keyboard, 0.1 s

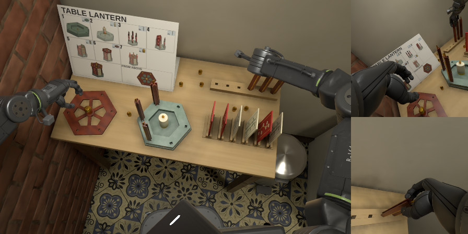R 298 884 501, 0 100 0, 68 0 73, 21, tips 13 23 105, 20 56 105, 5 57 105, -9 33 55, -18 33 50. L -309 803 353, 27 96 6, -36 15 -92, 30, tips 12 -18 105, 20 -60 105, 6 -61 105, -8 -34 55, -18 -33 50. Base. Camera 1063, 0 94 34, 100 0 0

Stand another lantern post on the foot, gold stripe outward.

R> x8 thumb 0 1 0 index 0 -1 0 middle 0 -1 0 L> x1
